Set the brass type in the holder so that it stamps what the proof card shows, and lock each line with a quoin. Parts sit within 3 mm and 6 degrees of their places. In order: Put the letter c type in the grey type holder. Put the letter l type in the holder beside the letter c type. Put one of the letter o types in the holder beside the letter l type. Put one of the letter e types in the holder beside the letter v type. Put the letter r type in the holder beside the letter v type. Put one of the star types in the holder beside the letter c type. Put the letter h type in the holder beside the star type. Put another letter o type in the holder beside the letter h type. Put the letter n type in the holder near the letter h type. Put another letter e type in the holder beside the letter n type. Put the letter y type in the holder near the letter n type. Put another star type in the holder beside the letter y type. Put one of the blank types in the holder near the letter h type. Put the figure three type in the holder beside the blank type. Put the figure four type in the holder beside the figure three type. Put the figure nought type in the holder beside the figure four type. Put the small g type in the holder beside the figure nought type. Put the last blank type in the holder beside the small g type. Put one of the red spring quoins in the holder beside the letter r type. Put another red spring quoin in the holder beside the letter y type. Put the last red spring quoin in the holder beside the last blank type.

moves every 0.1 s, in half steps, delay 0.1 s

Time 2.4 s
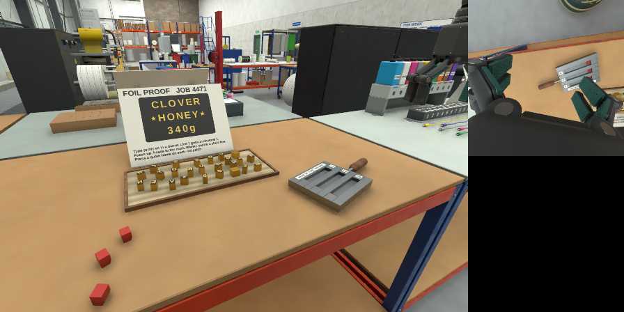C525 R610524371500600500400500500112e620379288

hold
B501500504
B503500513
B507500526
R495500503 B510500538
B513501549
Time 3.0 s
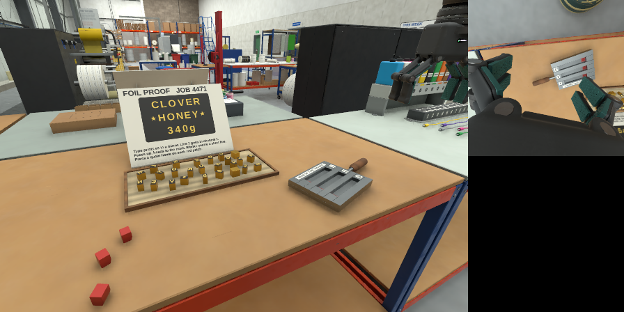C525 R601524375500600500400500495112e617379292

R496500500 B515501559
R496500500 B517501566
B519501572
B520501575
B520501576
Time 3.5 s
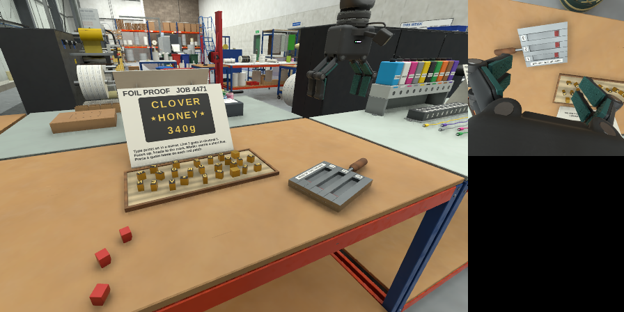C525 R550524390500600500405500468112e586379315

B520501574
B519501570
B517501564
B514501555
B512501544
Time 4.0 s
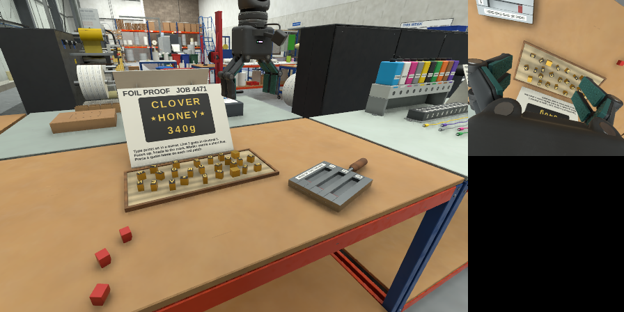C525 R501524391500600500416500445112e555379327

R503498497 B509501533
R503498500 B505500520
R504498499 B502500508
R507498500
hold
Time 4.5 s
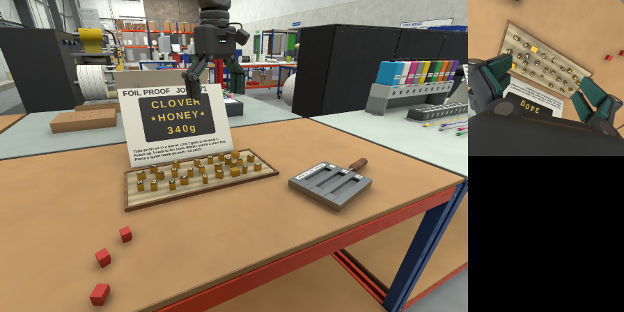C525 R488524389500600500420500440112e546379329

hold
R497500500
hold
hold
hold
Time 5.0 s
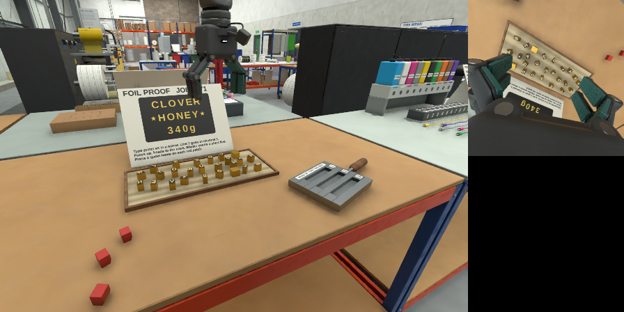C525 R489524389500600500420500440112e547379329

hold
R498504501500498500460
R494520512500492500460
R490538524500484500460
R488550531500482500460
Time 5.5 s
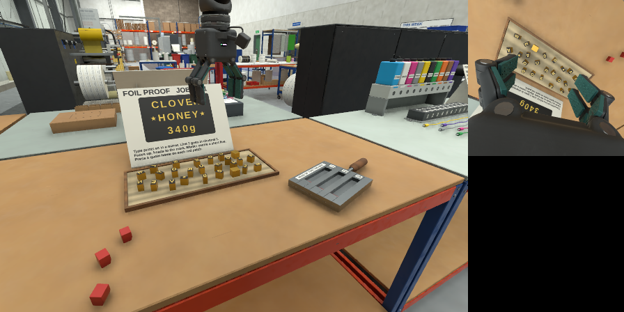C525 R488528391500600500424500435077e545382334

R488550531500480500460
R488546528500480500475
R491546529501480502500
R490548530501480502500
R488550531500480500500
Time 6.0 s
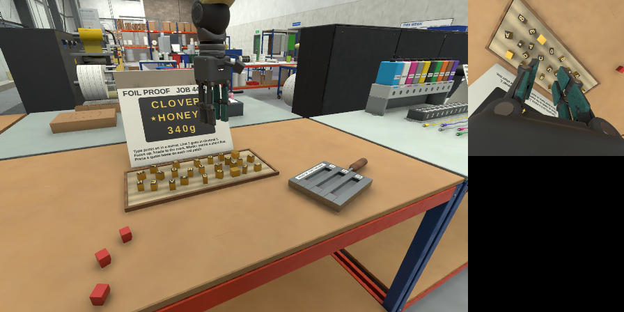C525 R485542400500600500438500422036e542393347

R487550529500480500500
R488546524501482502500
R493526515501490502500
hold
hold
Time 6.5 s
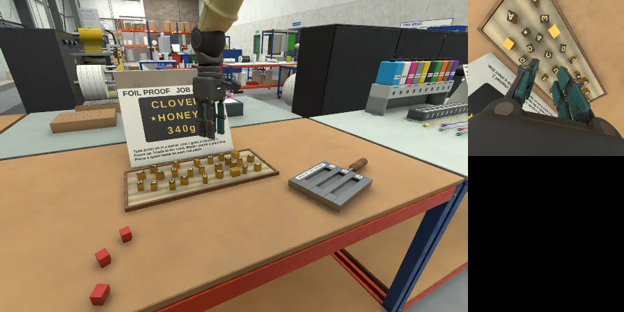C525 R482551406500600499448499415036e540401355

hold
hold
hold
R505510496496498491492
R510518493489496481500
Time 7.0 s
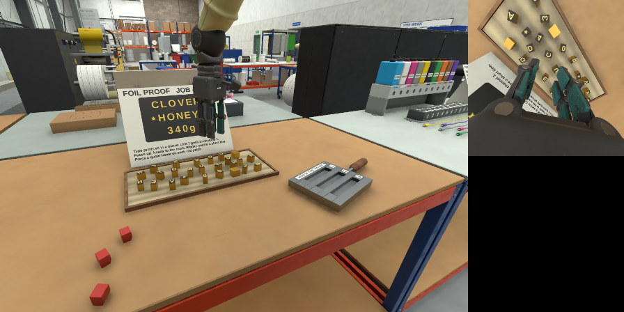C525 R483551405502600498449500414033e539402355

R508524494486496478500
R509524496488496477500
R513522493489496478500
R511520492488496479500
R510522493486496478500
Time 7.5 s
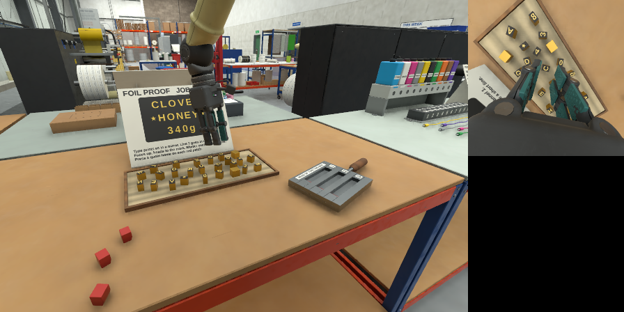C525 R486557403523596487452500412028e530411357

R509524496488496477500
R508524494488496477500
R507522493489496478500
R507522493489496478500
R508522494489496478500
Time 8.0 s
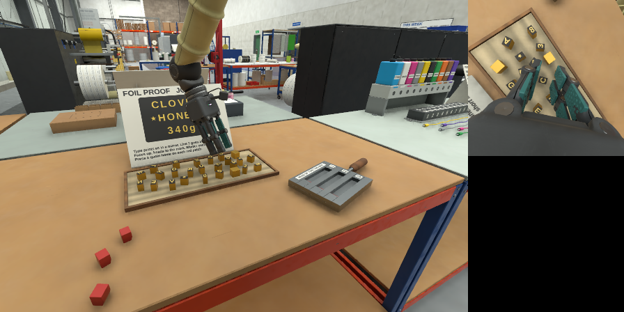C525 R488564402543587478455499411028e519422359

R505514496494498485500
hold
hold
R502500499
hold
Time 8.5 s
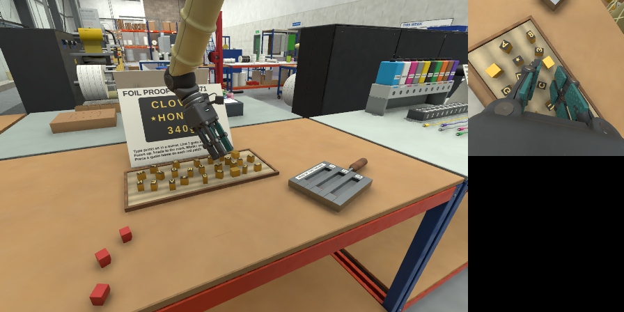C525 R489566401549584476456500410028e516426359

hold
R500500500
R502504499
R502510499
R502512499500502500500
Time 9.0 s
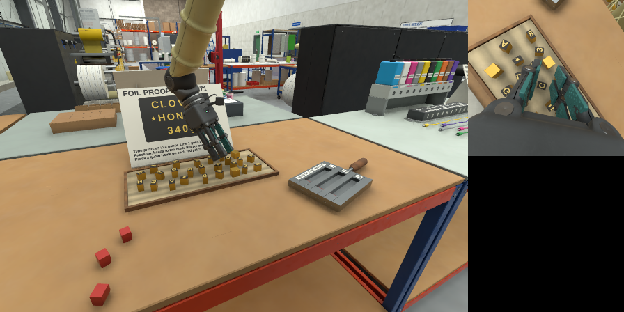C525 R489567401549584476456500410028e515427360

R500512497
R500510497501502502500
R502510499
R500510500500502500500
R500512500
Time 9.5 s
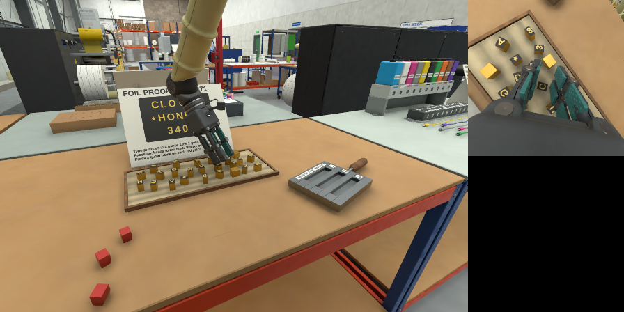C525 R489570401548584475454500411028e515429361

R500512500
R500512500
R499510498
R499510498
R500510500
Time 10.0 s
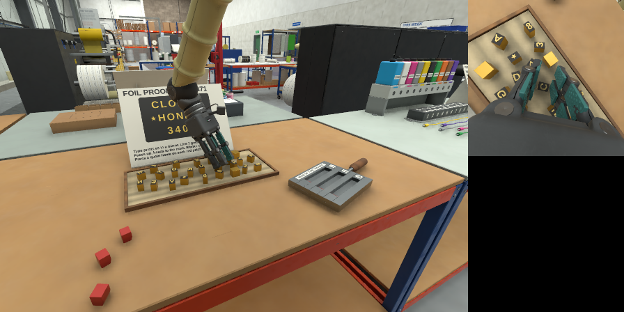C525 R489573401548584475454500411028e514431361

hold
R502502499
hold
hold
R500500500500500500485
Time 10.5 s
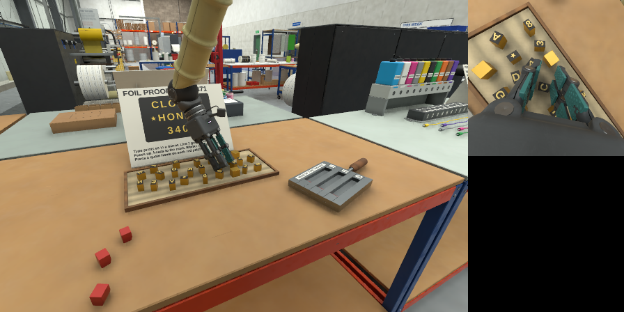C525 R489574401548584475454500411028e514432362

hold
hold
hold
R499498498
R499490498
R500480500500500500490
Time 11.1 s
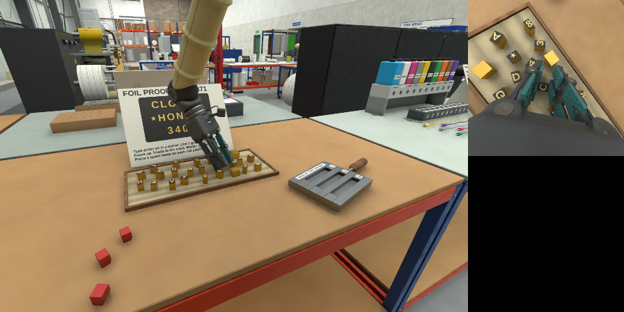C525 R489574401548584475454500411020e514431361

R502464499
R502448499
R512454499500508500500
R526472496500520500500
R536486496499526498500
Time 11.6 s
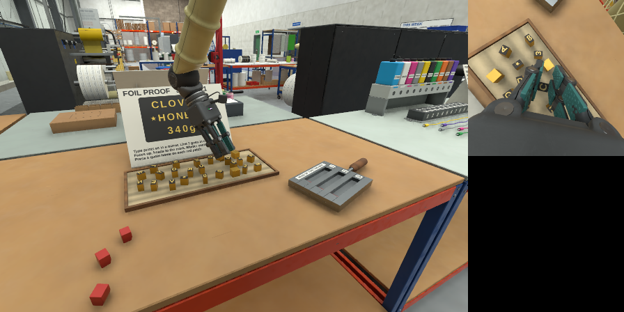C525 R491564401547584473450500413020e517425359

R538486497499528498500
R539486496500530500500
R540486493500530500500
R544484493500530500500e549480516
R545486494500532500500
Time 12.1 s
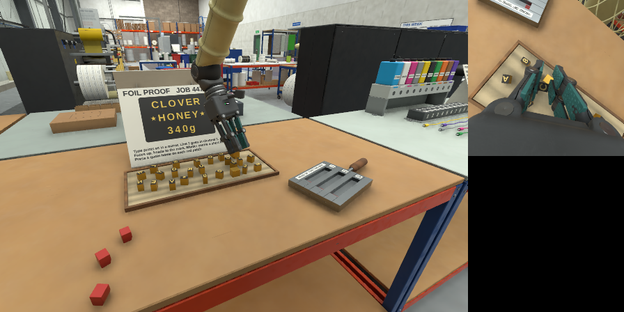C525 R503560400537584461427501432020e529418363

R545488494498534501500
R545488494498534501500
R548490495500534500500
R549490496499534498500
R549490496499534498500
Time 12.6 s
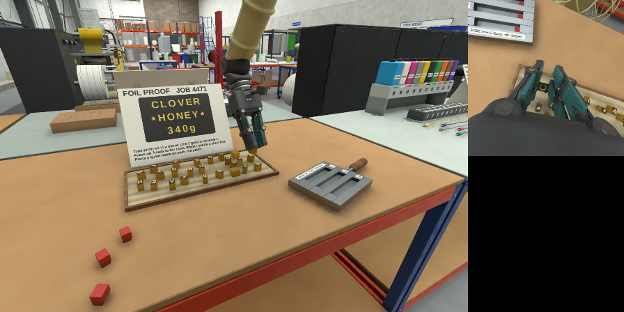C525 R516557398522584450409500459020e543413366

R548494498500536500500
R548494495500536500500
R550494494500536500500
R551496495500536500500
R549496496500536500500
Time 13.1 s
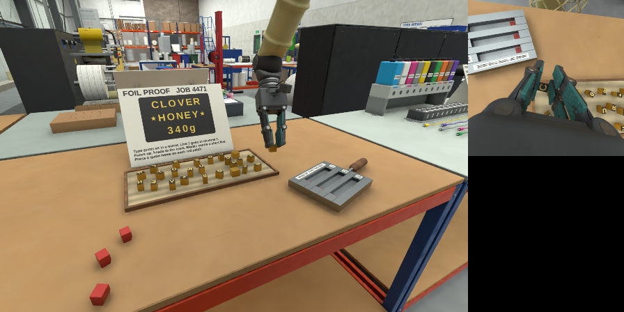C525 R530556397504584446400500493020e558408368

R549498499500536500500
R548500498500534500500
R533502498499522498500
hold
hold
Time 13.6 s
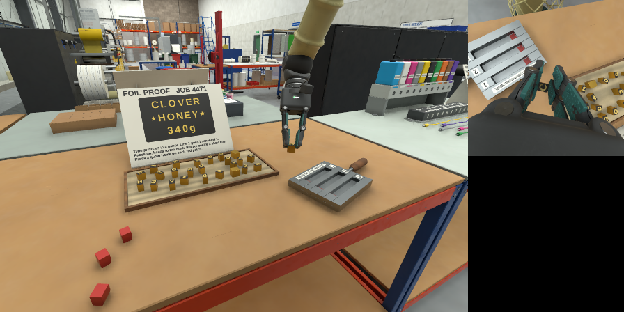C525 R540557397491584446401500517020e569406369

hold
hold
R502498499501500502500
R507500500501506502500
R523502498500520500500
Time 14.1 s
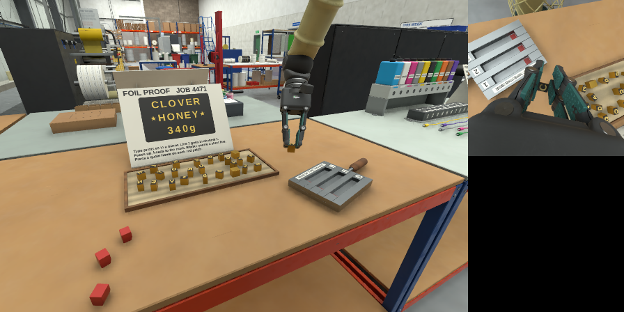C525 R540557397491584446401500517020e569406369

R539506496500530500500
R548508495500534500500
R549510496500536500500
R545514497500534500500
R543516498500534500500
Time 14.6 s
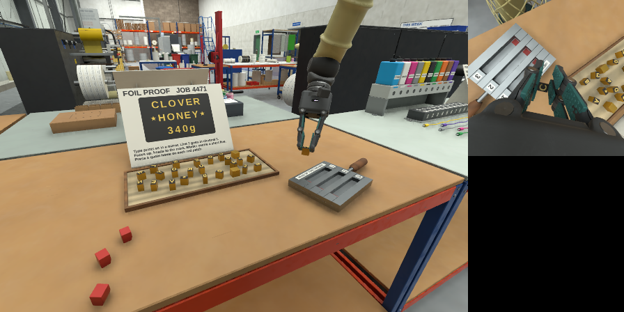C525 R552559396474584452412500548020e584405370

R545520497500534500500
R544520495502534499500
R541520495502532499500
R536518496500526500500
R529520496500520500500
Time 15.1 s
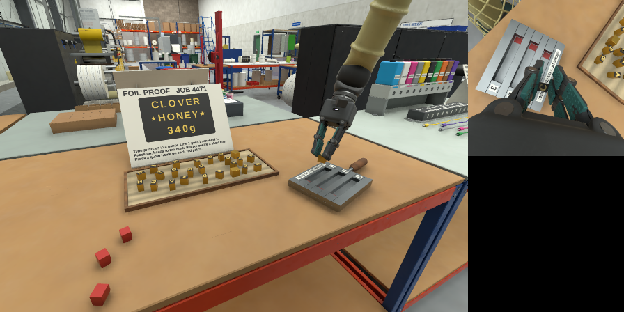C525 R563565396461584461429500570020e597406370

R520520498500514500500
R512518499499510498500
R506512498
R502506499
R499500498
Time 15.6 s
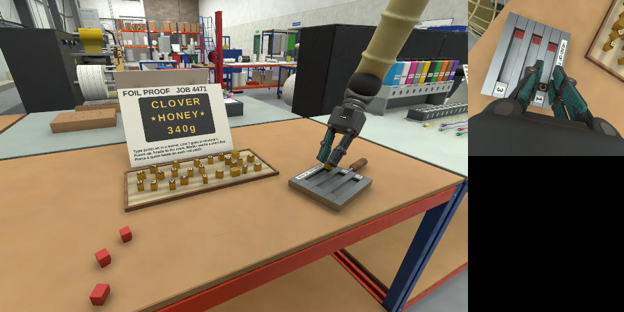C525 R567569396458584465436501577020e603409372

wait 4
R499498498
hold
hold
hold
R497502500
R494506499
R494508499
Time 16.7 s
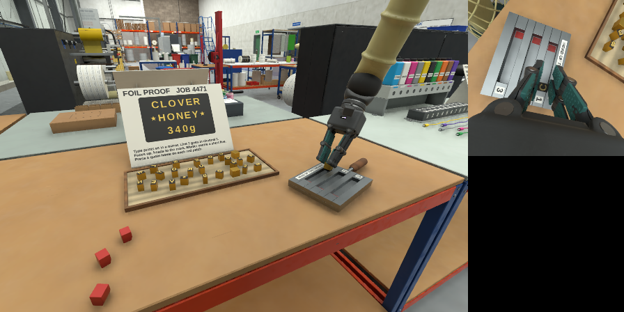C525 R567570395458584465436501577020e603410372

R496510498
R499510498
R499508498
R499506498
hold
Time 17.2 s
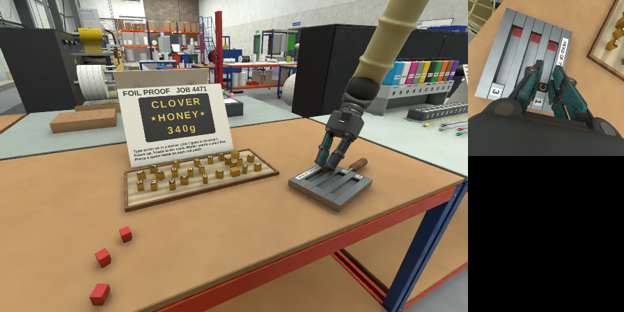C525 R566572395458584465436500577020e603412373

R499498498
hold
hold
hold
hold
hold
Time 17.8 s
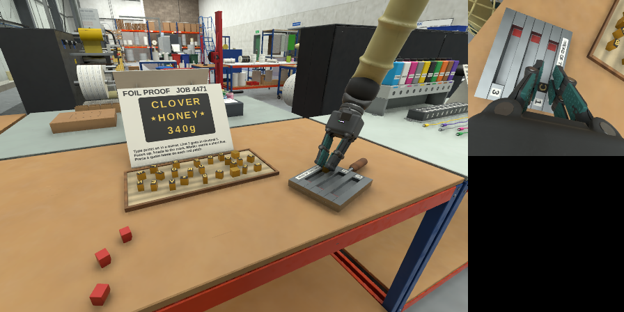C525 R566572395458584465436501577020e603412373

hold
R500498500501502502500
R500500497
hold
R499498498
hold
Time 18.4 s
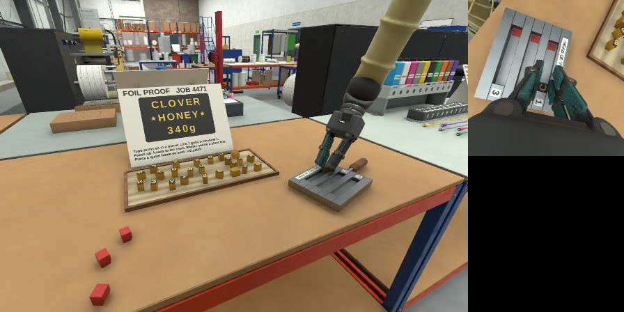C525 R566572395457584466437499577020e604412373

hold
hold
R500500500
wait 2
R502498499502500499500
hold
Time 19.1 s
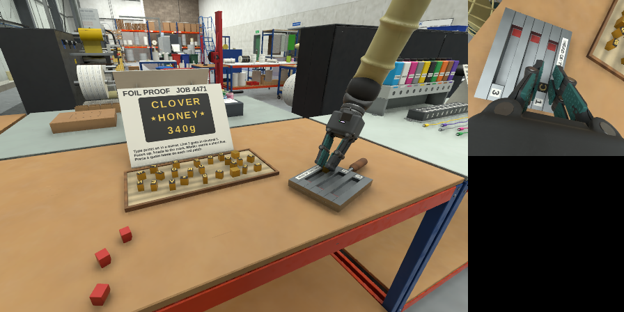C525 R566572395457584466437500577020e604412373

R502498499
R503498500
R503498500499498498500
hold
R499498498500500500500
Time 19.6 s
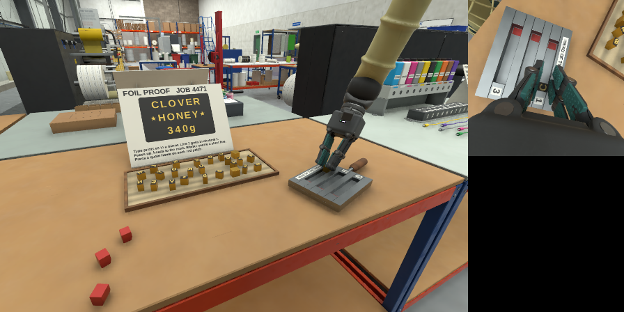C525 R567572396458584465436500577020e604412373

hold
hold
hold
hold
hold
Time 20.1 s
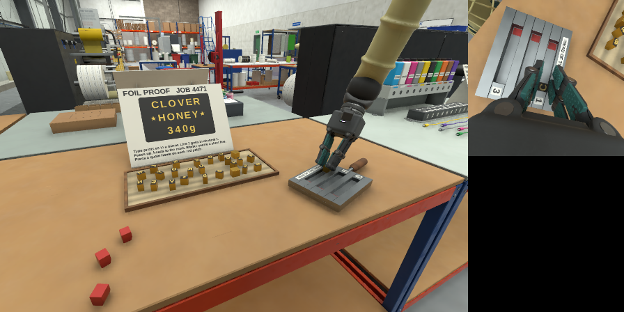C525 R567572396458584466436500577020e604412373

R500498497502500499514
R500498497502500499507
R500498497499500498500
hold
R498498501
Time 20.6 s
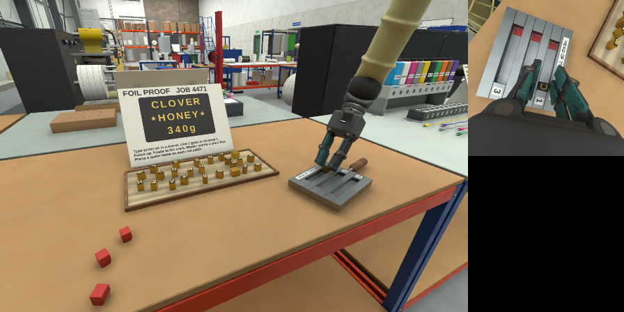C525 R567572395458584466436500577027e603411373

R498490501
R499480498
R498466497
R496462495
R498476497
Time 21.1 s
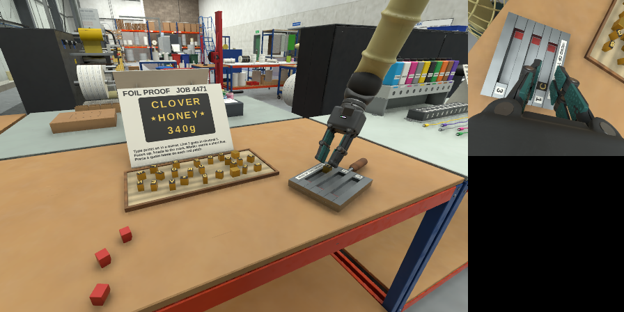C525 R567568395458584466436500577027e603408370

hold
hold
hold
R474492499500496500500
R450484499498490501500
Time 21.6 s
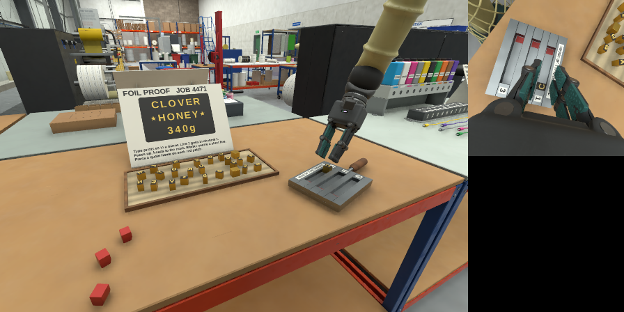C525 R566565395458584466436500577027e602406369

R436484500500486500500
R428486500500486500500
R426490500500486500500
R421492500500484500500
R414492501500484500500
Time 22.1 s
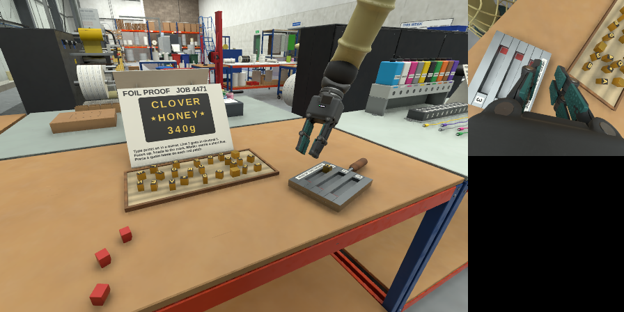C525 R549562395463584460428501569027e589404369

R411492500500484500500
R410492501500482500500
R408496500500482503500
R407496501500482503500
R405496502500482500500
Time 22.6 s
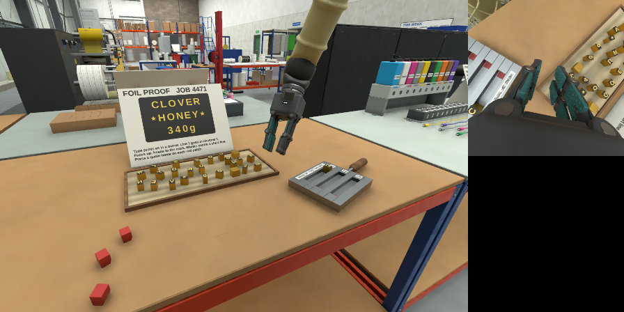C525 R523560395471584454416501555027e566407369

R402496502500482500500
R401498500501482502500
R404502501501482502500
R404504501501482502500
R404504500500480500500
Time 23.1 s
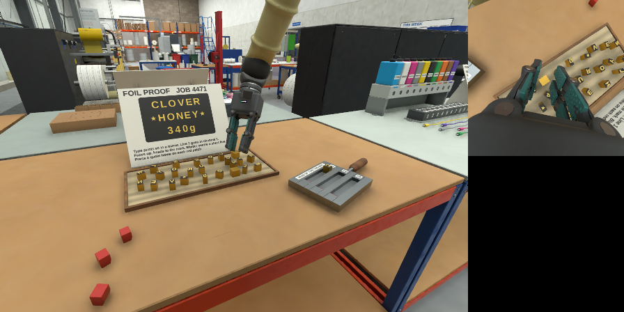C525 R496560396480584450408501539027e546414368

R404504500500480500500
R404504501500482503500
R407506498500484503500
R410510499500484500500
R409510497500484500500
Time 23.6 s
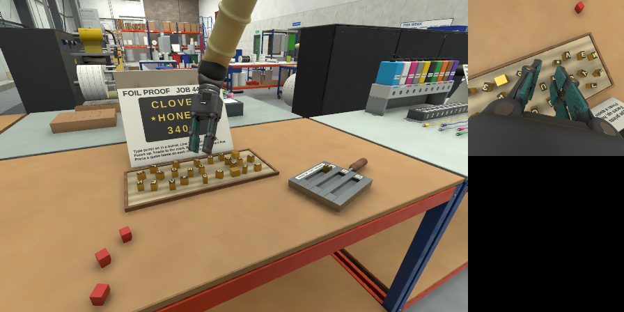C525 R470561396489584446402501521027e527424366

R413512499501484502500
R420512499501484502500
R428512500501486502500
R430510502501486502500
R434514501500488500500
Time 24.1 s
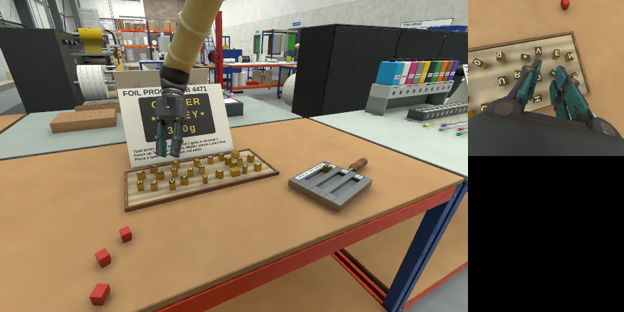C525 R448564396497584445400501506027e512438364

R444518501500490500500
R467518502501494502500
R488516501
R502510499
R502502499
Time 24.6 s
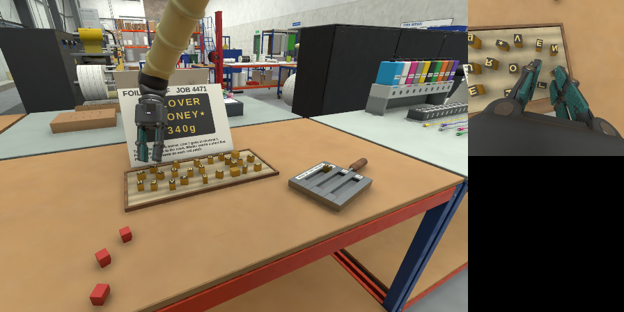C525 R438569396501584445400501499027e507446363

R500498500500500500500
hold
R499500498500498500500
R499504496500490500500
R499510496500482500500
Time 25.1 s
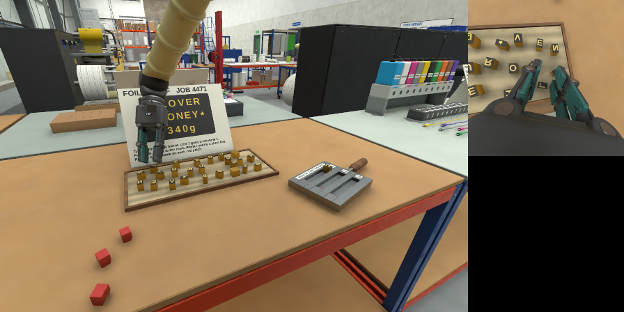C525 R438569396501584445400500499027e507446363

R499516496
R500518497500496500500
R503516500
R501512502
hold
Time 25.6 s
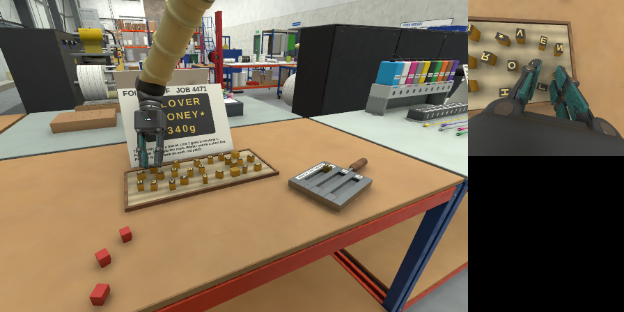C525 R438573396506584446400500491027e505450363

R499502498
hold
hold
hold
R500500500500500500486
hold
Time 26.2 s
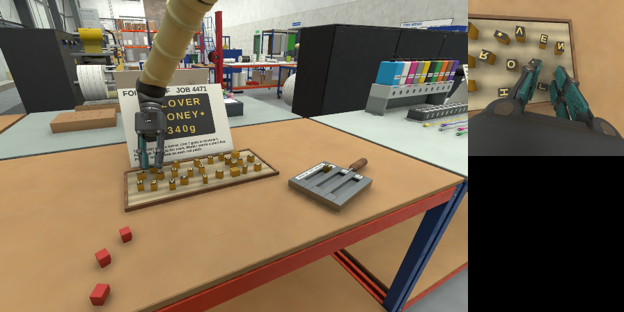C525 R438574396505584446400500491027e505451363

hold
hold
R499494498
R499484498
R500470500500500500490
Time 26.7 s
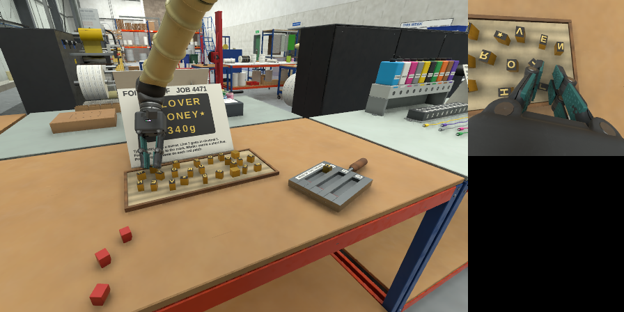C525 R438572396505584446400500491020e505450363

R501456502
R516454501500502500500
R542466499500508500500
R562478497500514500500
R571484493500516500500e544442503
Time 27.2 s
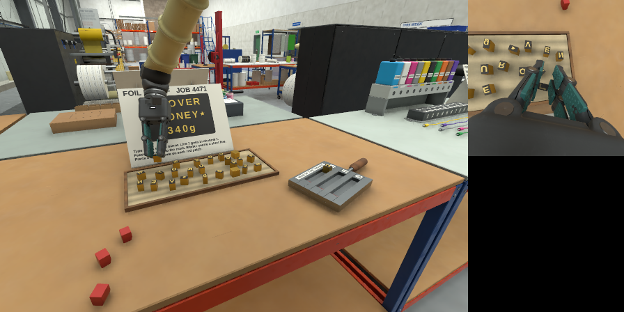C525 R446563396502584446400500497020e512437363

R576486492499518498500
R578486495499518498500
R586486499500518500500
R592488497500520500500
R596490497499520498500
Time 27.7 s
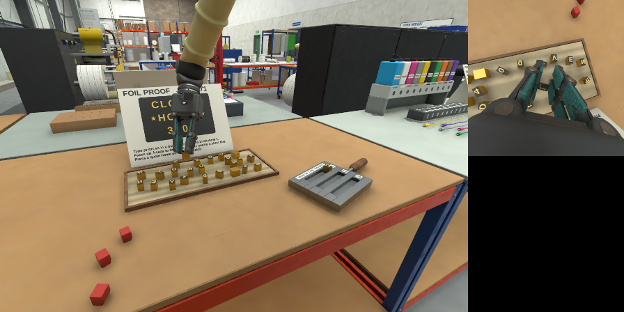C525 R468560394492584446401500515020e527423365

R596492497499520498500
R596492497500522500500
R596492497500522500500
R600494499499522498500
R603496499499522498500
